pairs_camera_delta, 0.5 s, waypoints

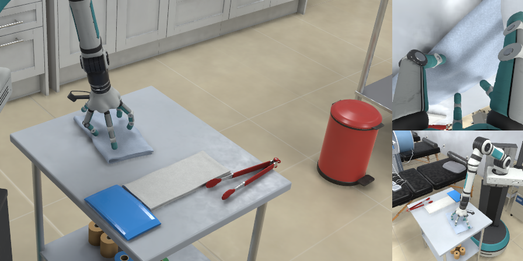R -271 -14 2056, 9 75 65, 85 -40 35, 98, tips 0 -49 145, 113 -36 129, 36 49 146, -36 49 146, -113 -37 129. Camera 1179, 9 -83 -55

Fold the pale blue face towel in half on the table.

position x=+4 y=+1 z=+4 rotation rx=+0.1 ry=+0.3 rz=-0.5 grip=+22 thumb thumb_x=+0 thumb_y=-34 thumb_z=+0 index index_x=+0 index_y=+0 index_z=+0 middle middle_x=+0 middle_y=+0 middle_z=+0 ring ring_x=+0 ring_y=+0 ring_z=+0 little little_x=+0 little_y=+0 little_z=+0
